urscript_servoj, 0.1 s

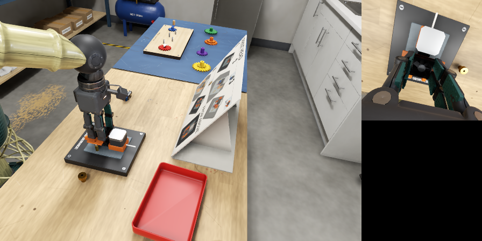R joints 135 11 60 101 133 69 57, 638 126 86, 0 0 -100, 22 -98 0, 39. Torso joints 423. Camera 1025 -255 573, -26 71 -65, 91 41 8
servoj([2.3500, 0.1922, 1.0435, 1.7589, 2.3190, 1.1969, 0.9866])
rq_move(166)
set_torso([0.423])

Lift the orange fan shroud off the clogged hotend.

servoj([2.3538, 0.1927, 1.0472, 1.7576, 2.3227, 1.2018, 0.9865])
rq_move(179)
